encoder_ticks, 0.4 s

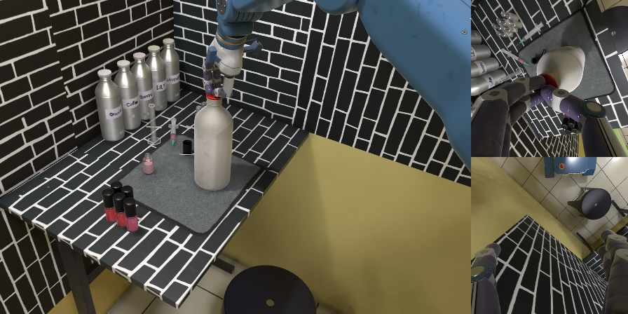R joints 158 0 92 0 -65 -90, 542 -228 446, 0 0 -100, 0 100 0, 126, tips 0 -75 146, 12 74 147, -12 74 147. L joints 116 12 54 -8 -43 4, 746 351 264, 31 7 -95, -93 -18 -32, 0, tips 0 -2 140, 12 -14 145, -12 -14 145. Torso joints 842. Camera -39 563 703, 75 -26 -61, -28 -96 7
3841,2047,3095,2049,1312,1024,126,0,-75,146,12,74,147,-12,74,147,3371,2188,2663,1960,1562,2096,0,0,-2,140,12,-14,145,-12,-14,145,842

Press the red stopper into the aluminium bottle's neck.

3841,2047,3095,2049,1312,1024,126,0,-75,146,12,74,147,-12,74,147,3367,2190,2685,1955,1573,2099,0,0,13,147,12,-4,146,-12,-5,146,841
